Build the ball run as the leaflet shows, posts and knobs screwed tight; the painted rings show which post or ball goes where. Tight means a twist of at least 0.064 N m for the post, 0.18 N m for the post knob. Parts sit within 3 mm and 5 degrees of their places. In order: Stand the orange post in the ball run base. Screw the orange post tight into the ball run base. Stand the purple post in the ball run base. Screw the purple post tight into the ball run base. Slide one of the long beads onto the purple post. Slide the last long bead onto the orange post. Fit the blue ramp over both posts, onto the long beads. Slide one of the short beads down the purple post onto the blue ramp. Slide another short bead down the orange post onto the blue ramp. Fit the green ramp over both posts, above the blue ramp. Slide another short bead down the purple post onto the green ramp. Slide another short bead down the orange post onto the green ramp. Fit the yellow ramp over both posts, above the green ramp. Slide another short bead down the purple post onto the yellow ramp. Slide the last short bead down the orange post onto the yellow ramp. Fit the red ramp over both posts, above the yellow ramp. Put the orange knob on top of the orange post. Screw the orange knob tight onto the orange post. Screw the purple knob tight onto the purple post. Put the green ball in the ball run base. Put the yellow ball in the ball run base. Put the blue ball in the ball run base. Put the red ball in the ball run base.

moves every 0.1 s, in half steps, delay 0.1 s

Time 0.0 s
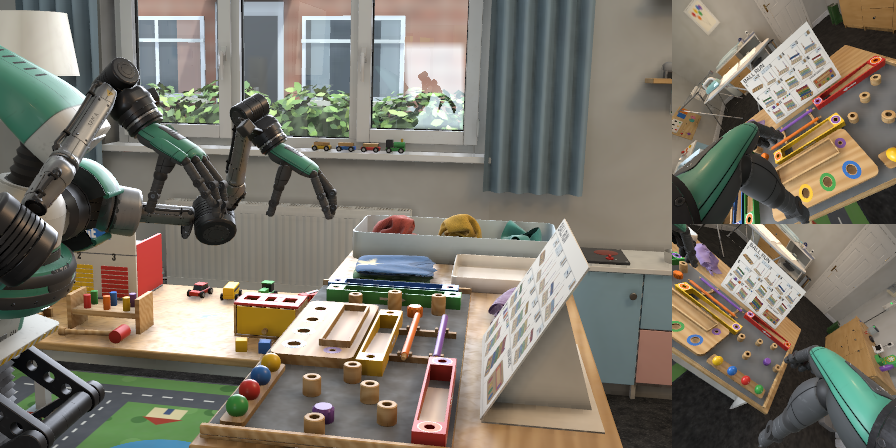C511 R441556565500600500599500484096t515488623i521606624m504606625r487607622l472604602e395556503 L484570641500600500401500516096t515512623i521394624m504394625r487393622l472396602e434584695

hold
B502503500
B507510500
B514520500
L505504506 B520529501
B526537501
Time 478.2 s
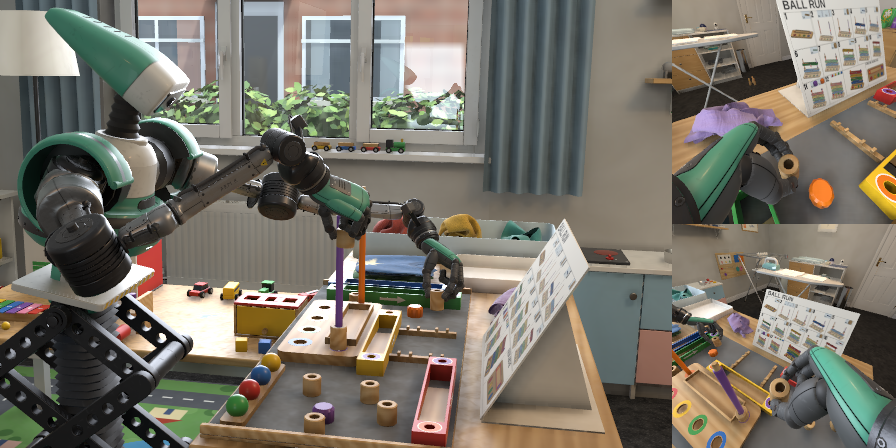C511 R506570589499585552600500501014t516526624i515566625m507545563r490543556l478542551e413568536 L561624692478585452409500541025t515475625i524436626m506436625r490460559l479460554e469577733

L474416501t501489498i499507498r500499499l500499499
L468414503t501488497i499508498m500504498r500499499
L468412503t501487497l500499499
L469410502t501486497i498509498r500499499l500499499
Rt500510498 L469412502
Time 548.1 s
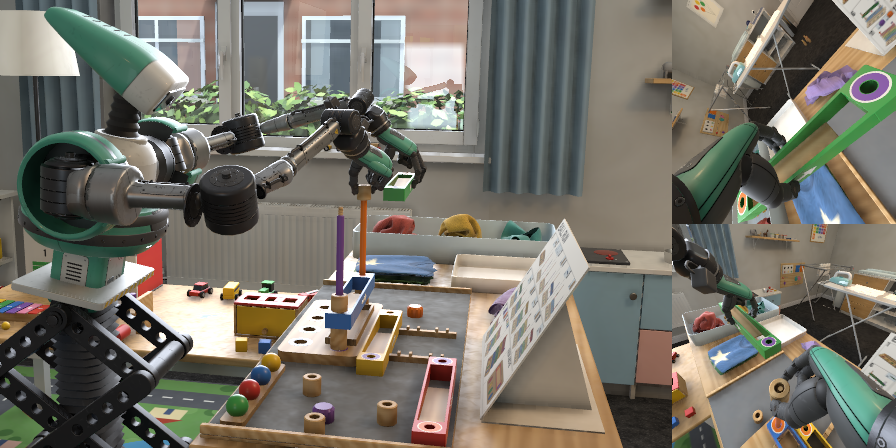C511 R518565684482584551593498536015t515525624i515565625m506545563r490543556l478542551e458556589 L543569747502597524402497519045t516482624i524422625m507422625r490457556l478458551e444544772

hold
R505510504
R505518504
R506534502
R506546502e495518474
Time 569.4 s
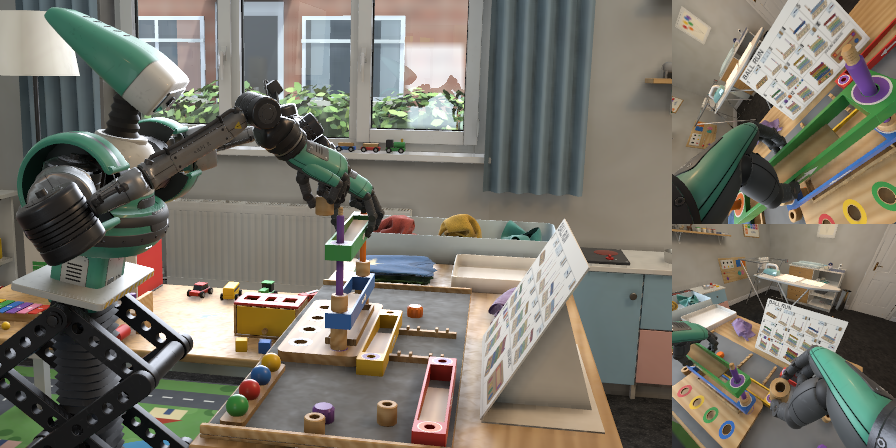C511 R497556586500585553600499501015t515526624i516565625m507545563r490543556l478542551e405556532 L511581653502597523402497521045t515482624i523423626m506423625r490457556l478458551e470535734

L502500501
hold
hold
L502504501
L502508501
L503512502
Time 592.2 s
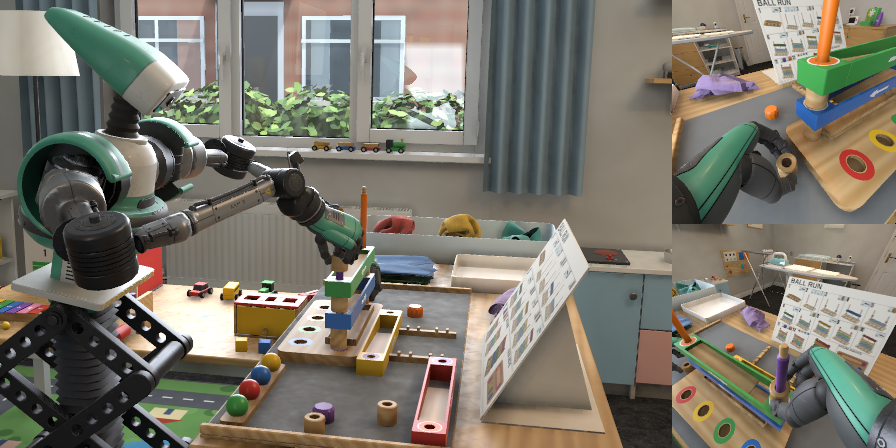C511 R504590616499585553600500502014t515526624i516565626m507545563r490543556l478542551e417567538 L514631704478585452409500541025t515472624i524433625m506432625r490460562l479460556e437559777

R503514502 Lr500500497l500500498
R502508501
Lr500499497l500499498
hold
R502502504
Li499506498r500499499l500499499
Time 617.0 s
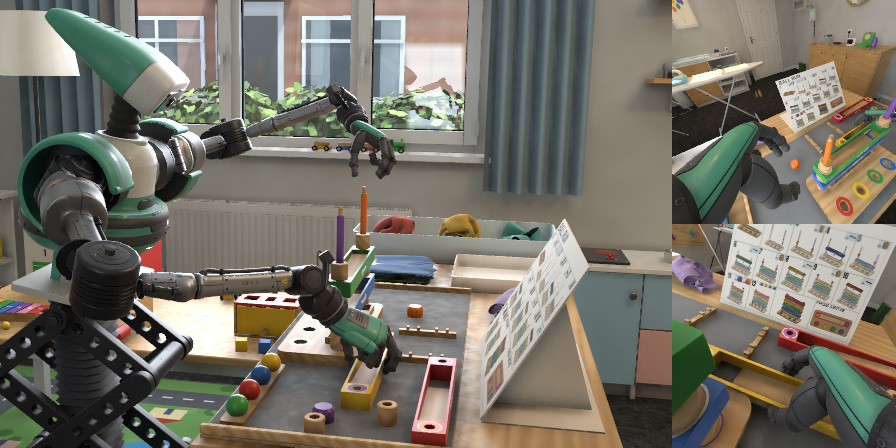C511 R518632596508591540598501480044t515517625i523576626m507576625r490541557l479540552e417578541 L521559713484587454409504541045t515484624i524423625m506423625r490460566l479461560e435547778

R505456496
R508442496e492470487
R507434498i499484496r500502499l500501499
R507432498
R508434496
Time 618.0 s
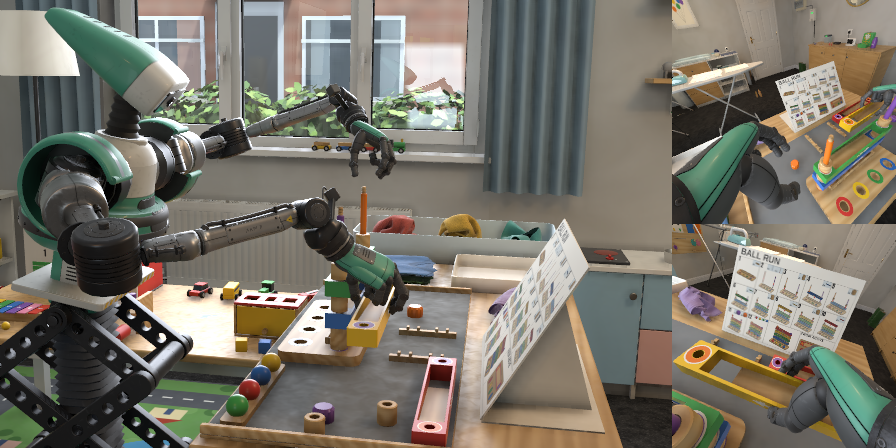C511 R520601593508591540598500480044t515516625i524575625m507576625r490543556l478542551e419569539 L521559713484587454409504541045t515484624i524423625m506423625r490460566l479461560e435547778

R504434511e501472496
R502434511
R500436513
R500436513
R502434511
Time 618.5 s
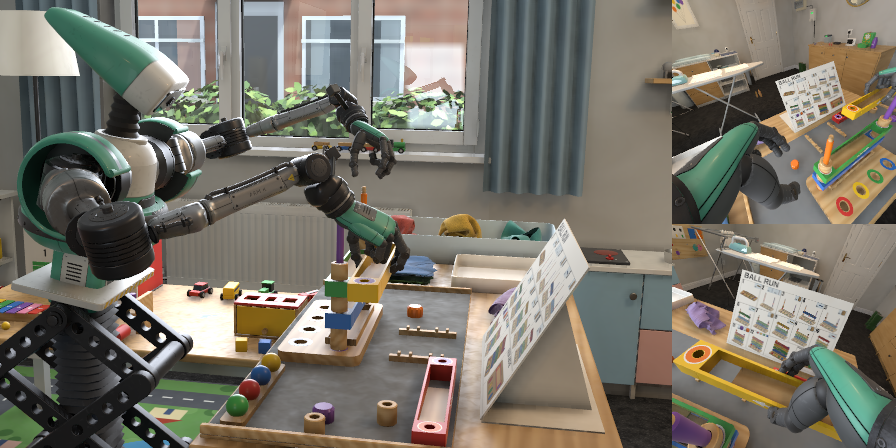C511 R520582596508591540598500480044t515516625i524575625m507575625r490543556l478542551e424562541 L521559713484587454409504541045t515484624i524423625m506423625r490460566l479461560e435547778

R502434511
R502436511
R500438513
R501442518
R500452533
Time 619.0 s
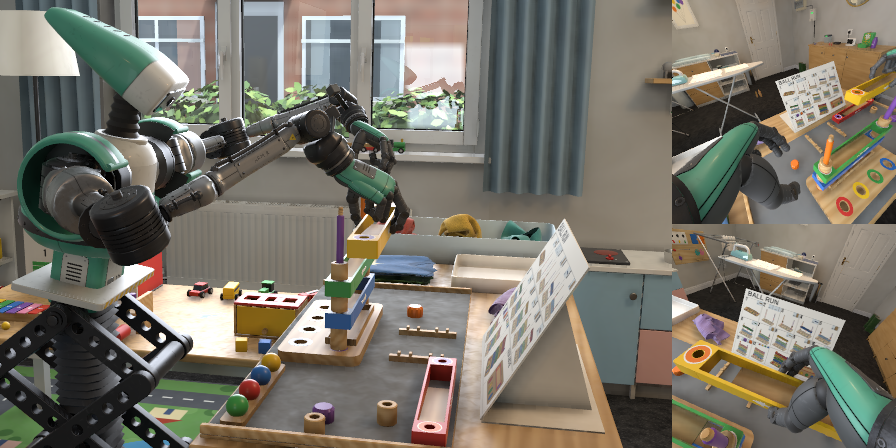C511 R519564598508591540598500480044t515516625i524575625m507575625r490543556l478542551e429556544 L521559713484587454409504541045t515484624i524423625m506423625r490460566l479461560e435547778

R498468553e511480508
R497480565e513482510
R496482569
R496482569499498502500
R498478566
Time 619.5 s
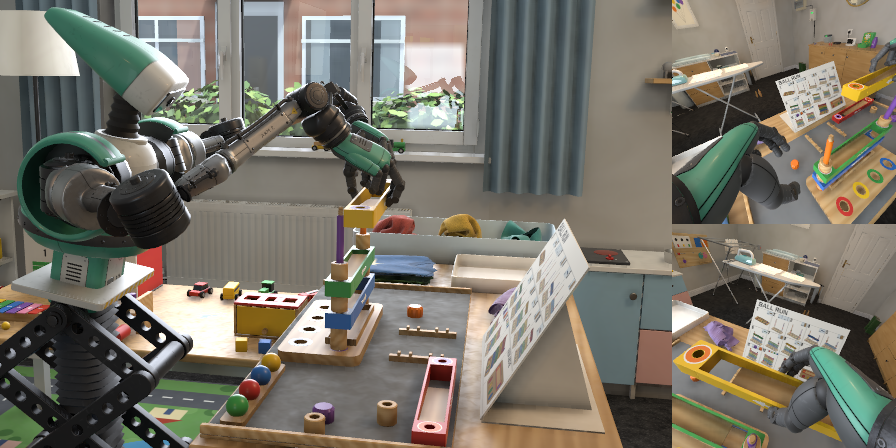C511 R518556613508591540598501480044t515516625i524575625m507575625r490543556l478542551e436552550 L521559713484587454409504541045t515484624i524423625m506423625r490460566l479461560e435547778

R498480566500500500500
R495480566
R493486567
R490494567
R485504566e510490513
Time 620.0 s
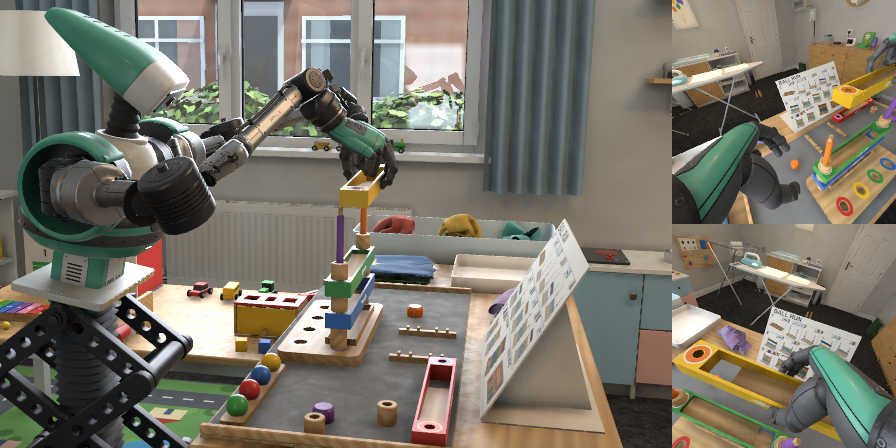C511 R516551628508591540598500480044t515516625i524575625m507575625r490543556l478542551e443549557 L521559713484587454409504541045t515484624i524423625m506423625r490460566l479461560e435547778

R483510567t504532491m499485495e509492512 Le497494500
R482512564
R482510561
R487514550
R496512535
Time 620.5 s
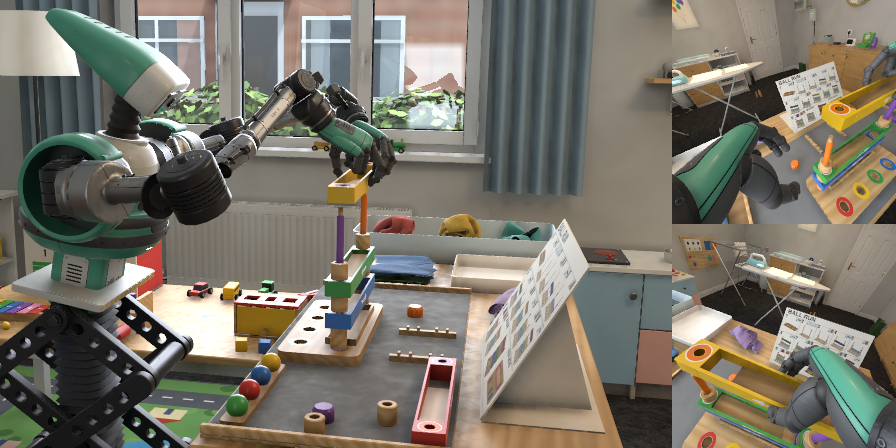C511 R511553645508591540598500480044t516517625i524575625m506576625r490543556l478542551e448547564 L521559713484587454409504541045t515484624i524423625m506423625r490460566l479461560e434547778

R501510518
hold
R503502502
hold
hold
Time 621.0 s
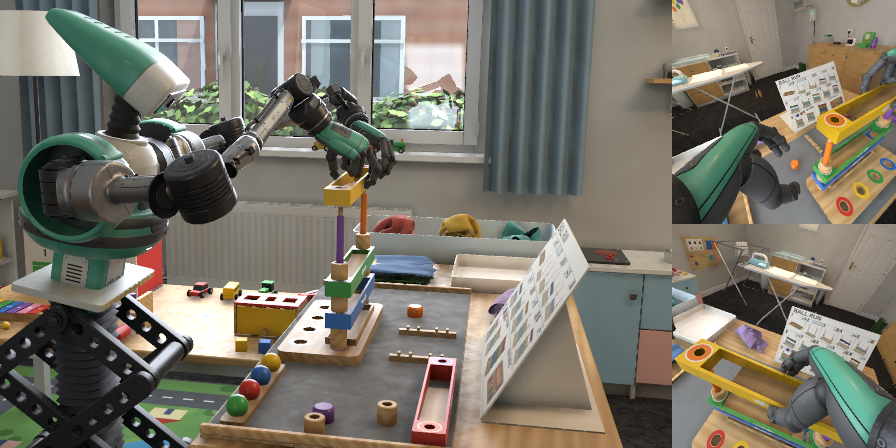C511 R510555649508591540598501480044t516517625i524575625m506576625r490543556l478542551e449547567 L521559713484587454409504541045t515484624i524423625m506423625r490460566l479461560e434547778

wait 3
R503502502
R504504501497500500500
R506506502496498499500
R506506502496498499500t502531492
R505508504496500499500
R503508502
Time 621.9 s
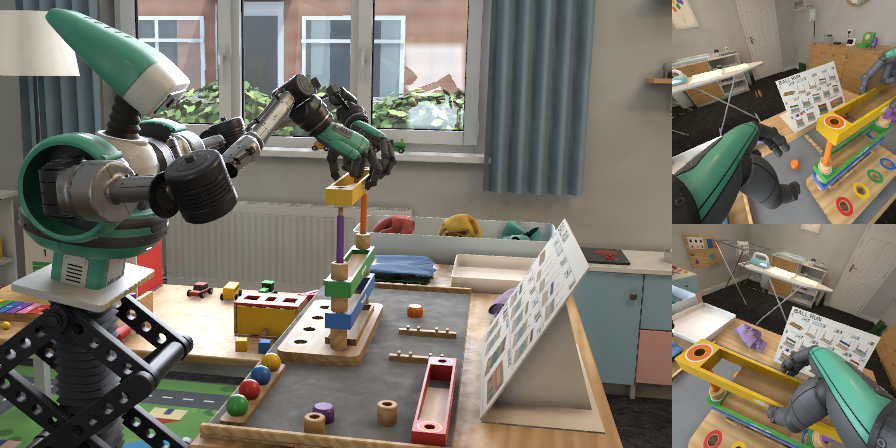C511 R511556649508592538598500481044t516517625i524575625m506576625r490543556l478542551e450547567 L521559713484587454409504541045t515484624i524423625m506423625r490460566l479461560e434547778

R500510503498500499500
R502512501
R503512502
R503512502
R503512502
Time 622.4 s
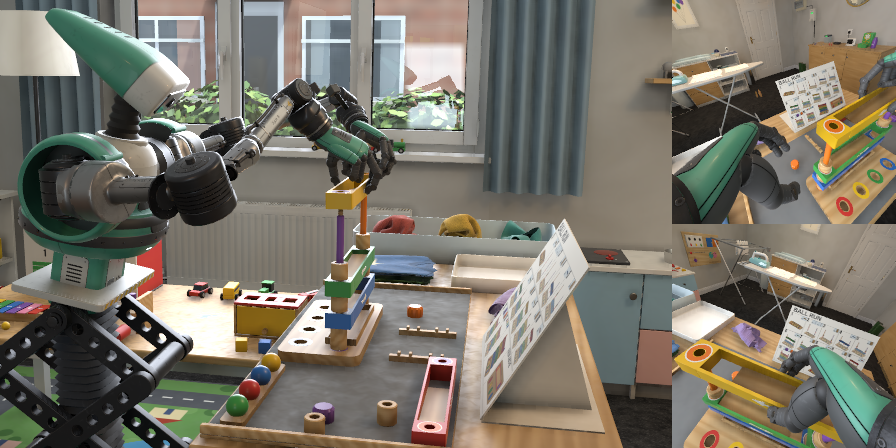C511 R511558649508593537598499481044t516517625i524575625m506576625r490543556l478542551e449548567 L521559713484587454409504541045t515484624i524423625m506423625r490460566l479461560e434547778

R504510501
R503510502
R503512502
R503514502
R503512502
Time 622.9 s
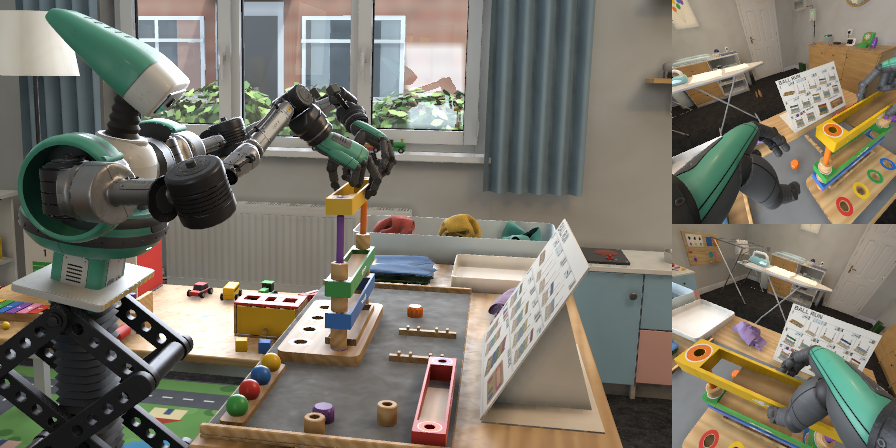C511 R511561649508593537598499481044t516517625i524575625m506576625r490543556l478542551e449550566 L521559713484587454409504541045t515484624i524423625m506423625r490460566l479461560e434547778

R503512502
R503512502
R503512502
R503510502
R502510501
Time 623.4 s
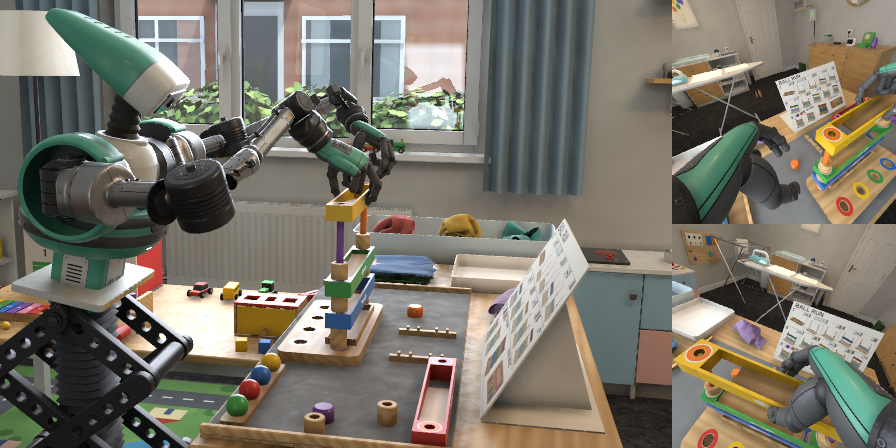C511 R511564649508593537598499481044t516517625i524575625m506576625r490543556l478542551e449551566 L521559713484587454409504541045t515484624i524423625m506423625r490460566l479461560e434547778

R502510501
R504510501
R504508501
hold
hold
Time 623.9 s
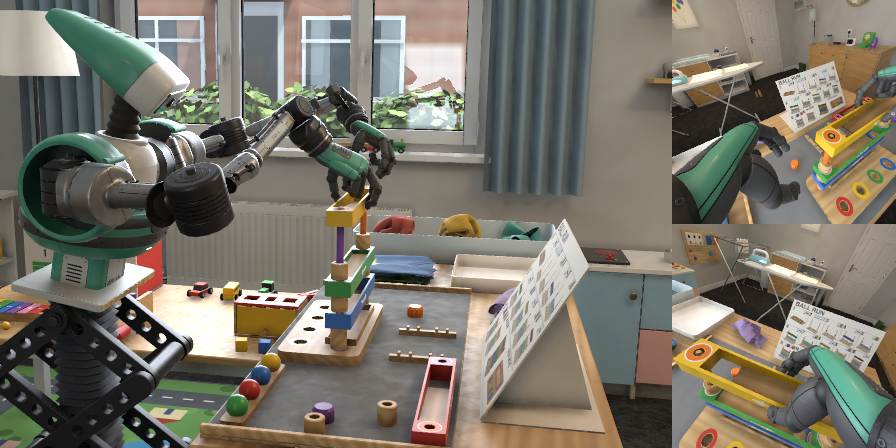C511 R511566649508593537598499481044t516517625i524575625m506575625r490543556l478542551e449552565 L521559713484587454409504541045t515484624i524423625m506423625r490460566l479461560e434547778

R503502502
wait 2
R503504502
R503506502t501531491i499485497m499485496
R503508502e488498483
R502510501498500499500e488498483
R502512501e490500483
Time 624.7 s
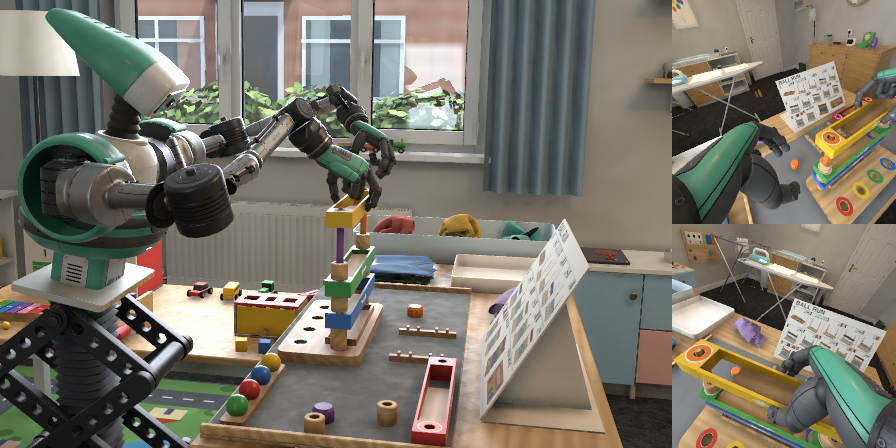C511 R511567649508593537598499481044t515517624i524575625m506575625r490543556l478542551e449552565 L521559713484587454409504541045t515484624i524423625m506423625r490460566l479461560e434546778

R503516502
R506512502
R503510502
R500512503
R500514503
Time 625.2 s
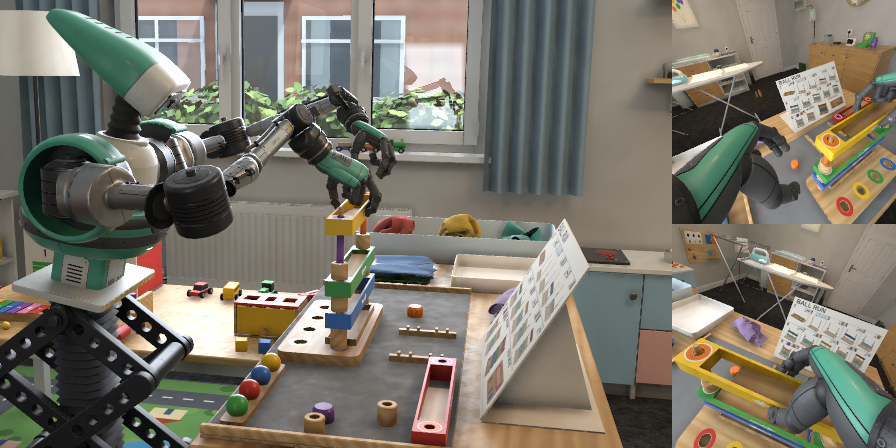C511 R511570649509593536598498481044t515516624i524575625m506575626r490543556l478542551e449553565 L521559713484587454409504541045t515484624i524423625m506423625r490460566l479461560e435547778

R503514502
R503514502
R503512502
R503512502
R503514502
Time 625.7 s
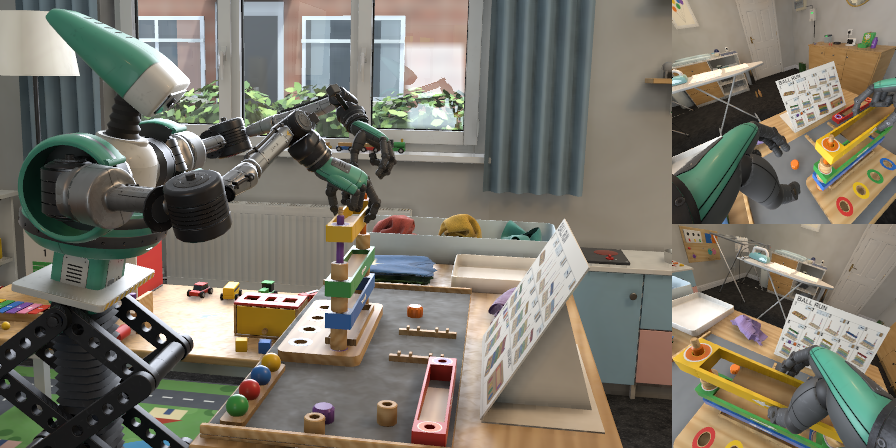C511 R511573649509593536598498481044t515517624i524575625m506576626r490543556l478542551e448554564 L521559713484587454409504541045t515484624i524423625m506423625r490460566l479461560e435547778

R503514502
R503512502
R503512502
R502514501
R502514501
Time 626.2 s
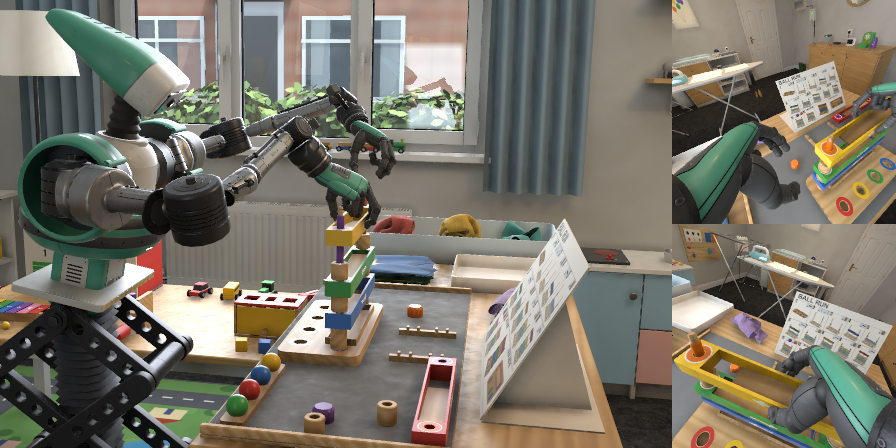C511 R511576649509593536598498481044t515517624i524575625m506576626r490543556l478542551e448556564 L521559713484587454409504541045t515484624i524423625m506423625r490460566l479461560e434547778

R503514502
R503514502
R503514502
R503514502
R503514502
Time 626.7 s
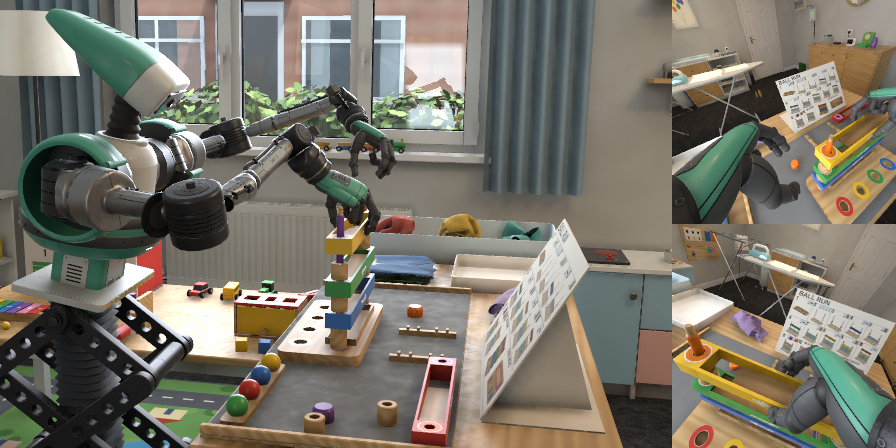C511 R511579649509593536598498481044t515517624i524575625m506576626r490543556l478542551e448558564 L521559713484587454409504541045t515484624i524423625m506423625r490460566l479461560e434547778

R503514502
R503514502
R503512500
R503512500
R503514502
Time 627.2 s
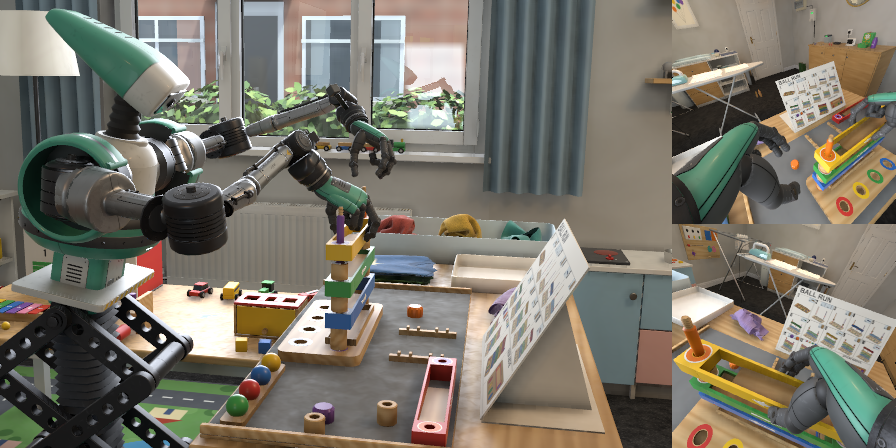C511 R511582649509593536598498481044t515517624i524575625m506576626r490543556l478542551e447560563 L521559713484587454409504541045t515484624i524423625m506423625r490460566l479461560e434547778

R503512502
R503510500
hold
R503502502
hold
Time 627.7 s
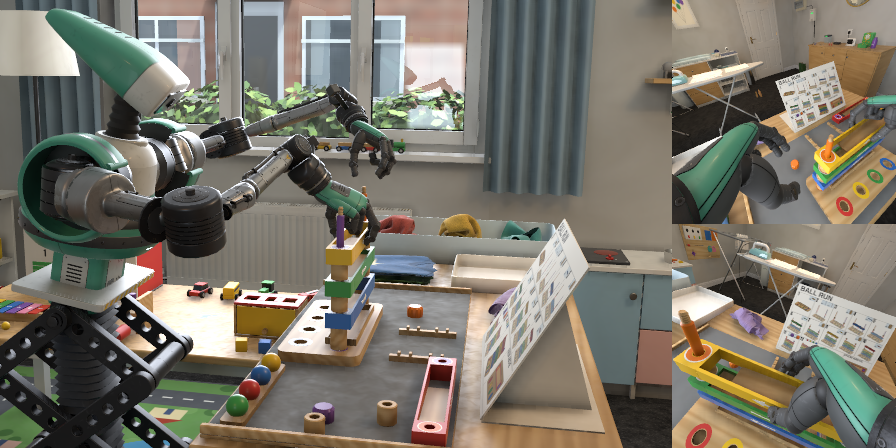C511 R510584649509593536598498481044t515517624i524575625m506576626r490543556l478542551e447560563 L520559713484587454409504541045t515484624i524423625m506423625r490460566l479461560e434547778

R503502502
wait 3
Rt502527494i499487498m499487496
Rt501511498i499494499m500494498
Rt500499500i500501500m501500500
Rt500499500m500501500
Rt500499500i500502500m500502500
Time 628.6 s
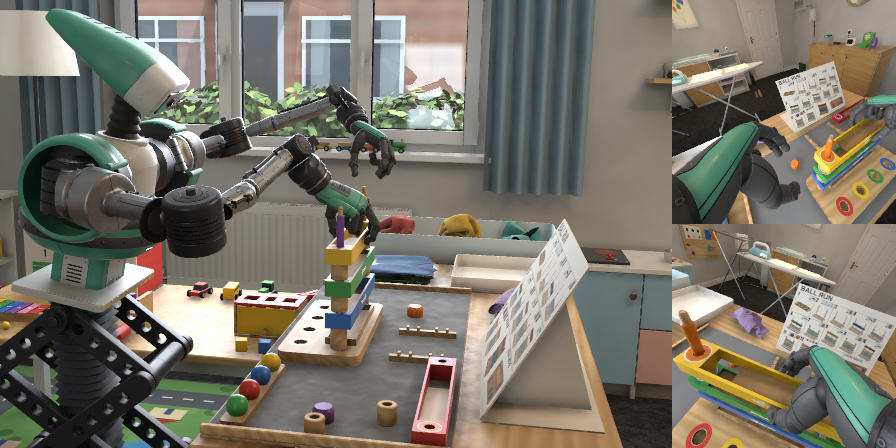C511 R511584649509593536598498481048t515514624i524577625m506577626r490543556l478542551e447560563 L521559713484587454409504541045t515484624i524423625m506423625r490460566l479461560e435547778

Rt500499500i500502500m500502500
Rt500496500i500504500m500504500
Rt500492500i500509500m500509500r500499502l500499501
Rt500492500r500498506l501498505
Rt500495500r500499504l500499504
Rt500499500r500499506l501499506
